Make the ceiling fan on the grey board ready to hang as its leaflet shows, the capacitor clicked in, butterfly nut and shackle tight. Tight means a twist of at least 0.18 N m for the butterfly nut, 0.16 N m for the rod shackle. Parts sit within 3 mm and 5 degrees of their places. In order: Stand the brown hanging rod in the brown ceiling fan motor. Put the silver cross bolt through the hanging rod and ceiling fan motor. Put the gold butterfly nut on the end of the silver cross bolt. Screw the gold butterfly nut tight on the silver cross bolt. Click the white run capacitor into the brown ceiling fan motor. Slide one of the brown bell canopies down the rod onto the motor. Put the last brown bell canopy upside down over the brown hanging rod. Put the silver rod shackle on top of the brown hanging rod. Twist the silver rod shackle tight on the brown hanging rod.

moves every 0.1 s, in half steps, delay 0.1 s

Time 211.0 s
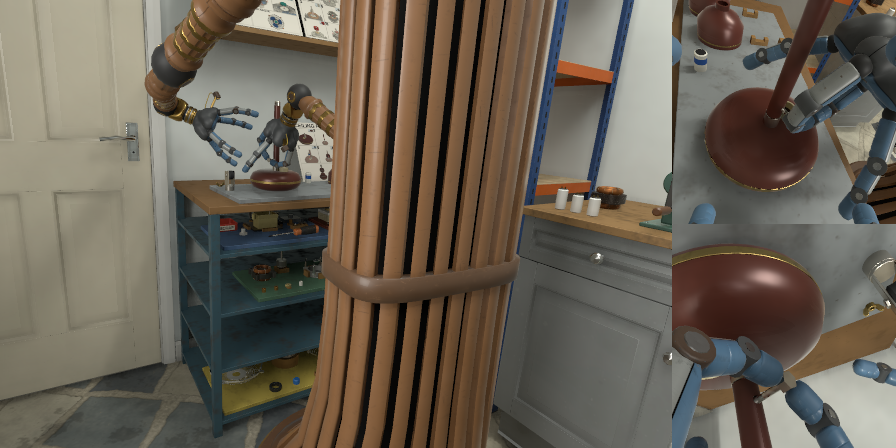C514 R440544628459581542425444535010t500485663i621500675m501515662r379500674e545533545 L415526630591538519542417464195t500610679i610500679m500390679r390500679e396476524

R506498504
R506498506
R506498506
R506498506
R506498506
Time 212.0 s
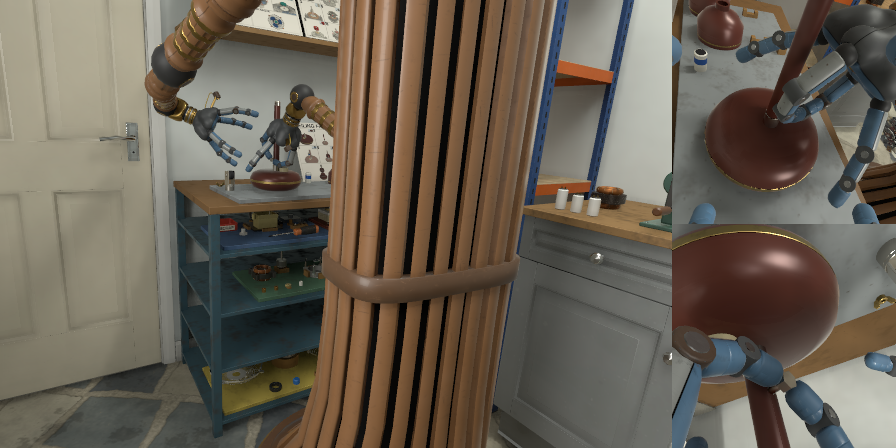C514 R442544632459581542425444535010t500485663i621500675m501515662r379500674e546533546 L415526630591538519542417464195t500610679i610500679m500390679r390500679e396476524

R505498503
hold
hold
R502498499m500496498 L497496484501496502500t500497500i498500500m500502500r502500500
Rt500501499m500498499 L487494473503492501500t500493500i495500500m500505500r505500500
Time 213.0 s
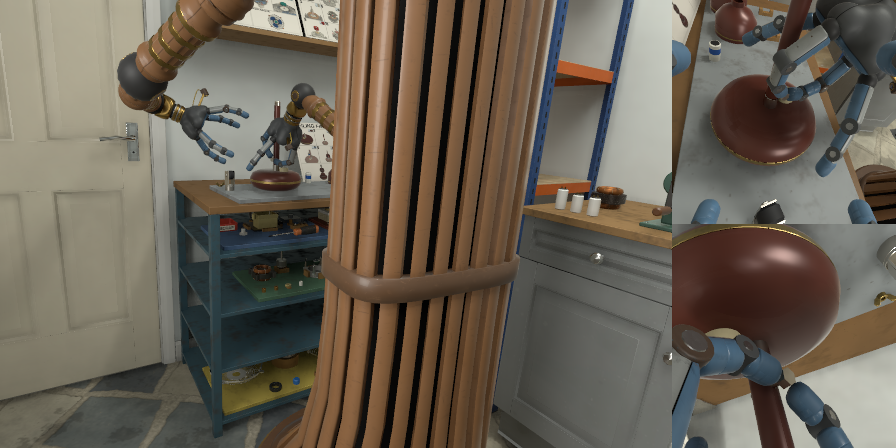C514 R443543632459581542425444535014t500483663i621500675m500517663r379500674e546533546 L407525620587539531548420465184t500602679i602500679m500398679r398500679e385486503

R510480480i513500492r487500493 L461496446507484502500t500497500i496500500m500504500r504500500e477528419
R508478472i516500490r484500490 L458496444506484500500t500497500i496500500m500504500r504500500e485528425
R507474464i516500489r484500489 L459494446504484501500t500497500i496500499m500504499r503500499
R506468456i513500490r487500490 L461494448505484503500t500497500i496500499m500504499r503500499
R504466450i509500493r491500493 L462494449507484502500t500497500i496500500m500504500r504500500
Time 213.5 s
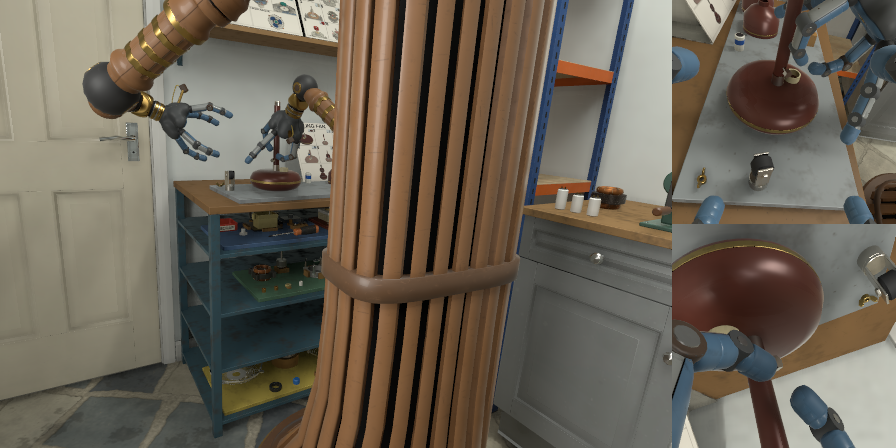C514 R444536624459581542425444535023t500479663i637500664m500521663r363500664e547534544 L395524606580539546555423469172t500597679i595500679m500405679r404500679e379495479

R504464448i506500495r494500495 L464494451507486502500t500497500i495500500m500506500r505500500
R506464449 L470494453505486503500t500497500i494500500m500506500r505500500
R505468452 L473494458505488503500t500497500m500505500r505500500e503514453
R502470457i501500499r499500499 L478496465504490501500t500497500i495500500m500506500r505500500e502508461
R502476468 L480496473503492501500t500496500i494500500m500506500r505500500e504508473
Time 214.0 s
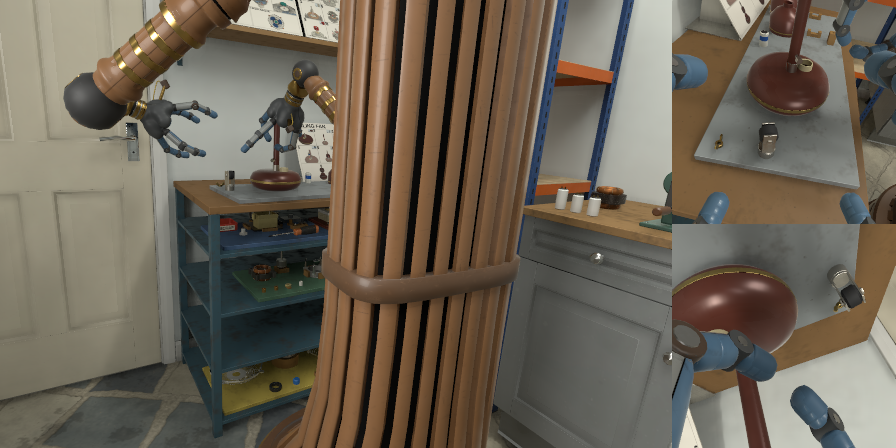C514 R445527610459581542425444535023t500479663i645500658m500521663r355500658e546535541 L385523594572537559561426473160t500592679i588500679m500412679r411500679e381502460

R502482474 L489496479503494501500t500496500i494500500m500506500r505500500e504508482
R503490484 L496498487t500496500i494500500m500506500r505500500
L501498496t500496500i494500500m500506500r505500500
Lt500496500i494500500m500506500r505500500
Lt500495500i494500500m500506500r505500500
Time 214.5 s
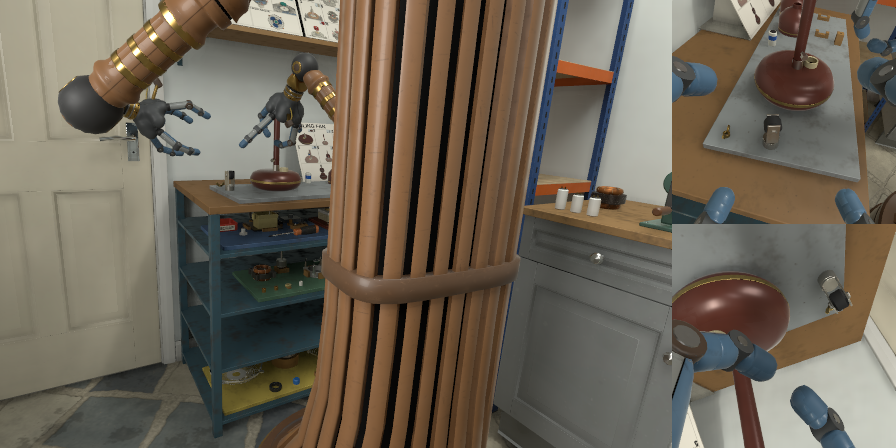C514 R445524606459581542425444535023t500479663i646500658m500521663r354500657e545535540 L382523590569537562562426474145t500586679i580500679m500422678r418500679e382504454

Lt500495500i494500500m500506500r505500500
Lt500495500i495500500m500505500r505500500
L501498497t500495500i495500500m500505500r505500500
L500498500t500495500i495500500m500505500r505500500
Lt500496500i495500500m500505500r505500500
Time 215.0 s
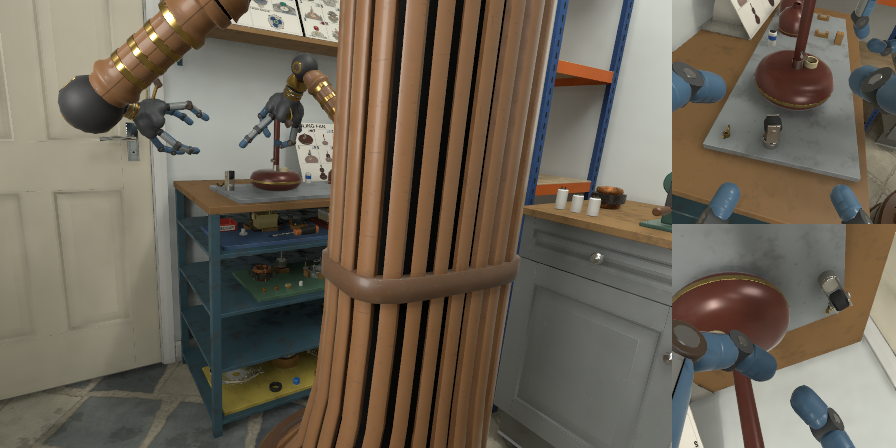C514 R445524606459581542425444535023t500479663i646500658m500521663r354500657e545534541 L382523590569537562562426474129t500578679i572500679m500429678r425500679e382504454

Lt500496500i495500500m500505500r505500500
Lt500495500i495500500m500505500r505500500
Lt500495500i495500500m500505500r505500500
Lt500495500i495500500m500505500r505500500
L504498499t500495500i495500500m500505500r505500500
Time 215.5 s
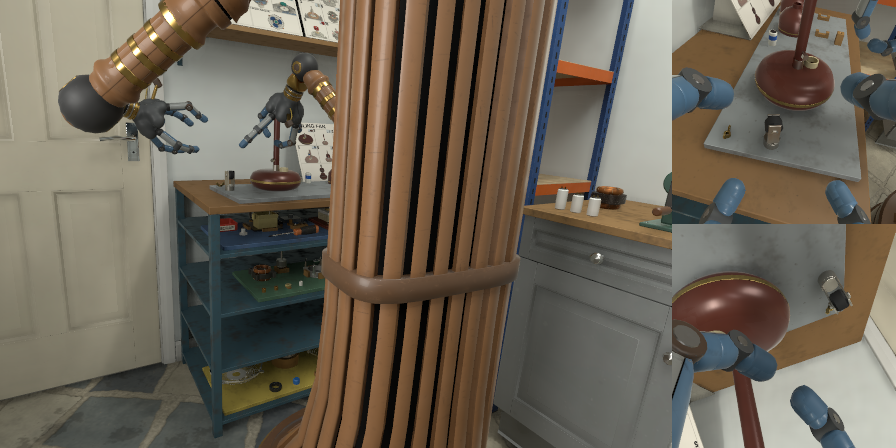C514 R445524606459581542425444535023t500479663i646500658m500521663r354500657e545534541 L382523591569537562562426474115t500571679i565500679m500436679r432500679e382504454

Lt500495500i495500500m500505500r505500500
Lt500495500i495500500m500505500r505500500
Lt500495500i495500500m500505500r505500500
Lt500495500i495500500m500505500r505500500
Lt500495500i495500500m500505500r505500500
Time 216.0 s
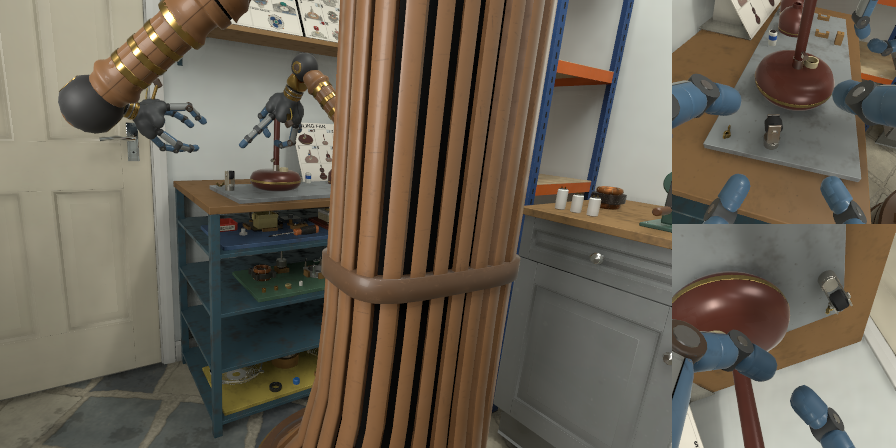C514 R445524606459581542425444535023t500479663i646500658m500521663r354500657e545534541 L382523591569537562562426474100t500563679i558500679m500444679r439500679e382504454

Lt500495500i495500500m500505500r505500500
Lt500495500i495500500m500504500r505500500
Lt500495500i495500500m500504500r505500500
Lt500495500i495500500m500504500r505500500
Lt500495500i495500500m500504500r505500500
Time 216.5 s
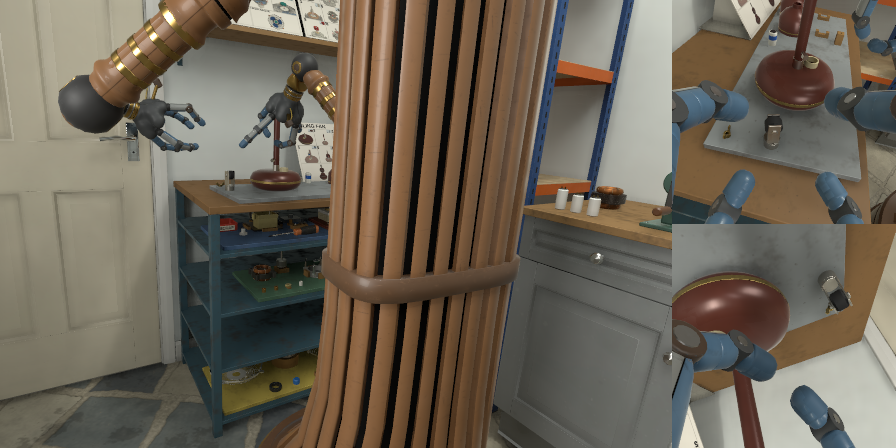C514 R445524606459581542425444535023t500479663i646500658m500521663r354500657e545534541 L382523591569537562562426474085t500555679i550500679m500450679r447500679e382504454

Lt500495500i495500500m500504500r505500500
Lt500495500i496500500m500504500r505500500
Lt500495500i496500500m500504500r505500500
Lt500495500i496500500m500504500r505500500
Lt500495500i496500500m500504500r505500500
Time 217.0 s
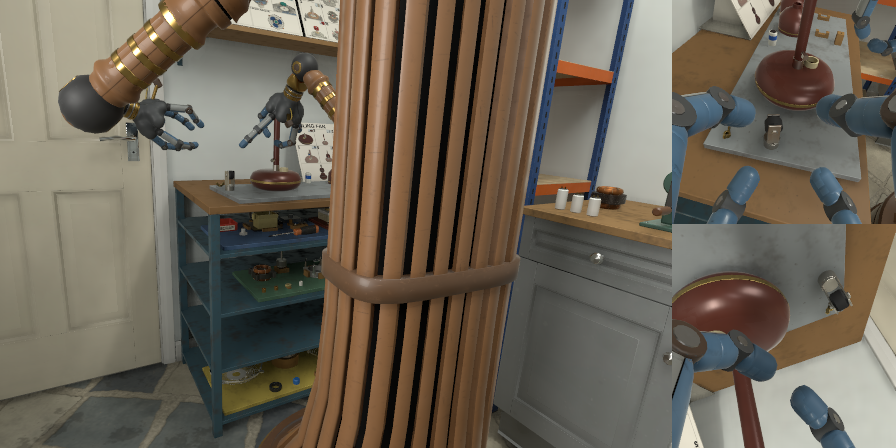C514 R445524606459581542425444535023t500479663i646500658m500521663r354500657e545534541 L382523591569537562562426474071t500547679i544500679m500456679r454500679e382504454

Lt500495500i496500500m500504500r505500500
Lt500495500i496500500m500504500r505500500
Lt500495500i496500500m500504500r505500500
Lt500495500i496500500m500504500r505500500
Lt500495500i496500500m500504500r505500500
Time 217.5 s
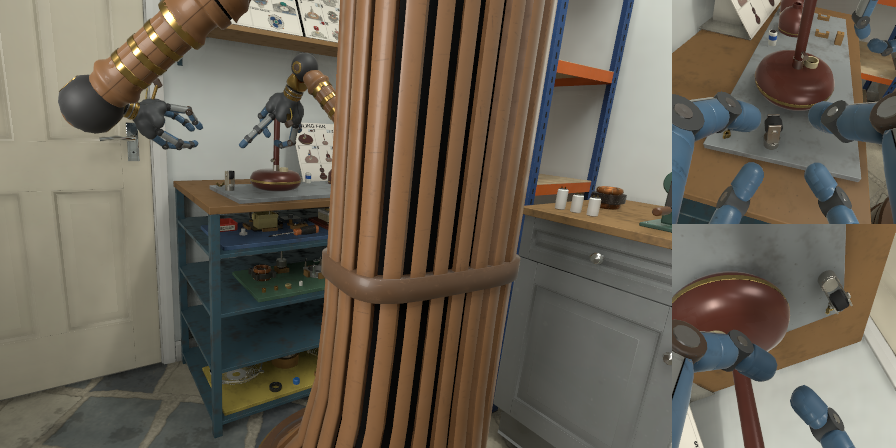C514 R445524606459581542425444535023t500479663i646500658m500521663r354500657e545534541 L382523591569537562562426474058t500539679i538500679m500462679r461500679e382504454

Lt500495500i495500500m500504500r505500500
Lt500495500i495500500m500504500r505500500
Lt500495500i495500500m500504500r505500500
Lt500495500i495500500m500504500r505500500
Lt500495500i495500500m500504500r505500500
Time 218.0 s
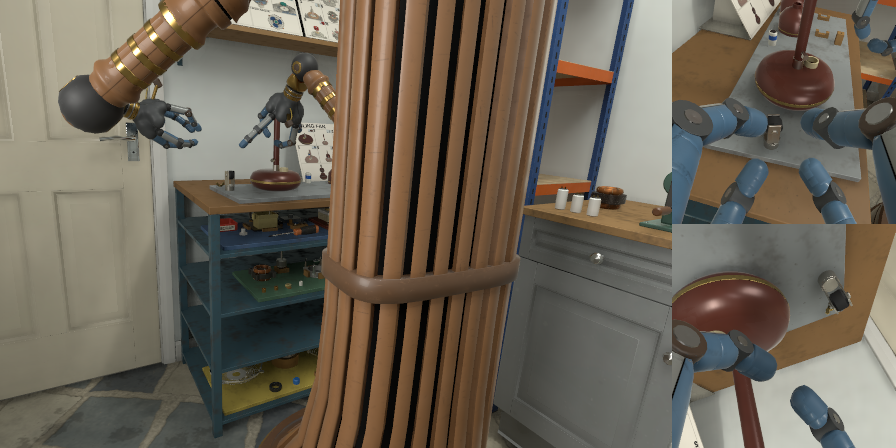C514 R445524606459581542425444535023t500479663i646500658m500521663r354500657e545534541 L382523591569537562562426474044t500531679i531500679m500467679r469500679e382504454

Lt500495500i495500500m500505500r505500500
Lt500495500i495500500m500505500r505500500
Lt500495500i495500500m500505500r505500500
Lt500495500i495500500m500505500r505500500
Lt500495500i495500500m500505500r506500500
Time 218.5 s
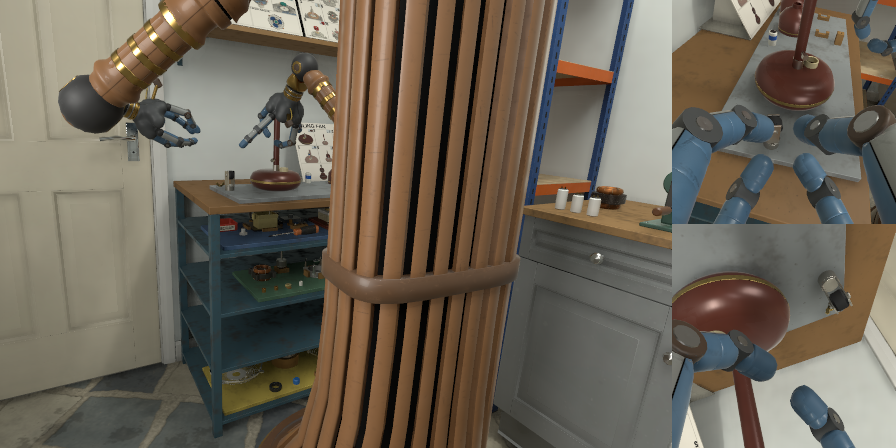C514 R445524606459581542425444535023t500479663i646500658m500521663r354500657e545534541 L382523591569537562562426474029t500524679i524500679m500474679r476500679e382504454

Lt500495500i495500500m500505500r506500500
Lt500495500i494500500m500505500r506500500
Lt500495500i494500500m500505500r506500500
Lt500495500i494500500m500505500r506500500
Lt500495500i495500500m500506500r505500500
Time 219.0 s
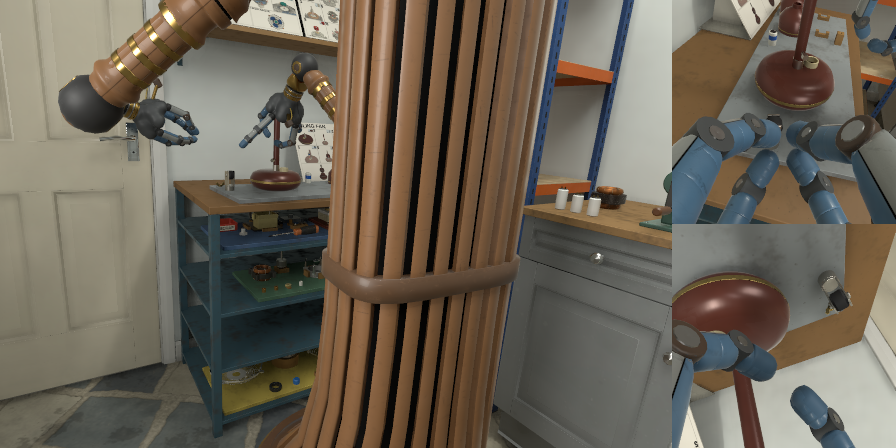C514 R445524606459581542425444535023t500479663i646500658m500521663r354500657e545534541 L382523591569537562562426474015t500516679i516500679m500481679r484500680e382504454

Li496500499m500506500r504500499
Rt500499500m500501501 Lt500498499i496500498m500503498r504500498
Rt500489508i495500504m500511508r505500504 Lt500494497i491500495m500508495r509500495
Rt500466517i484500512m500538519r516500512 Lt500491495i487500493m500512493r513500493
Rt500439518i472500518m500564518r528500518 Lt500491495i486500492m500512493r514500492
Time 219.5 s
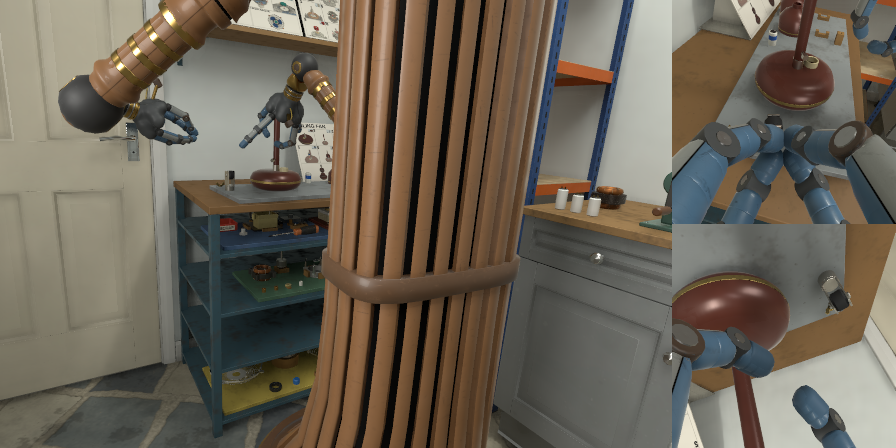C514 R445524606459581542425444535036t500472668i643500660m500527668r357500659e545534541 L382523591569537562562426474004t500511678i511500678m500487678r489500679e382504454

Rt500434509i470500517m500568508r530500517
Rt500448499m500553498 Lm500511494
Rt500471495m500530495
Rm500513497
Rr502500501 Lr512501493
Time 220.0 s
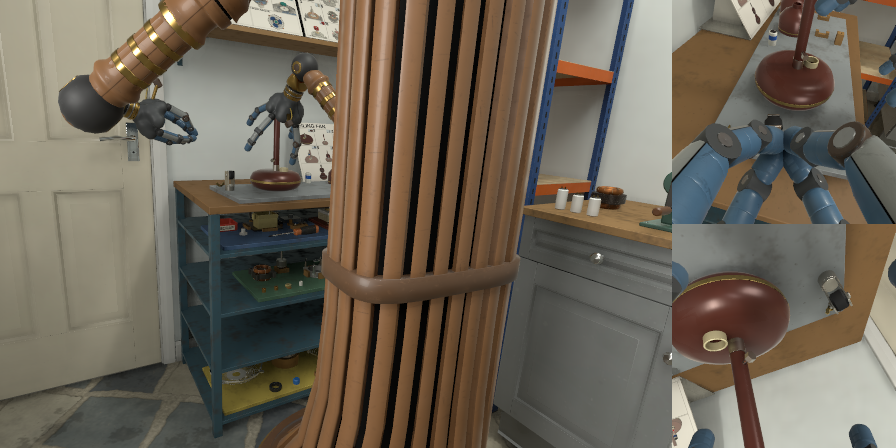C514 R445524606459581542425444535195t500392679i611500679m500608680r389500678e545534541 L382523591569537562562426474002t500510678i510499678m500488677r490499678e382504454

Rt500499500i499500500
Lt500501501i501501501m500500502r499501501
Re505498515
Re513494527
Re515492531 Lm500501499
